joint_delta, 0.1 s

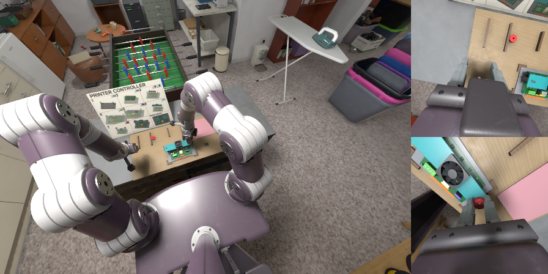R joints -18 29 36 92 1 22 135, 419 -69 86, 1 1 -100, 89 -46 0, 25. L joints 10 22 28 123 0 -23 -9, 437 254 133, 48 8 -87, 3 -100 -8, 51. Torso joints 829. Base. Camera 7 -21 808, 48 -17 -86, -33 -94 0

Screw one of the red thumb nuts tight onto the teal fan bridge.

R500500500500500501505515 B500500500
